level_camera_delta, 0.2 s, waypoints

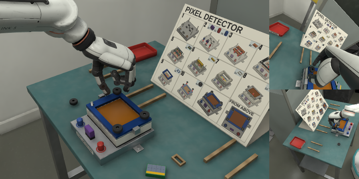R -64 515 715, 0 100 1, 97 0 26, 21, tips 21 37 176, 21 97 178, 9 61 105, -14 57 94, -30 56 85. Base. Camera 611, -1 59 81, 100 2 0

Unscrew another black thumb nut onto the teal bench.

R501500500499540499500t500500500i500500499m500500500r500500500l500500500 B500500500
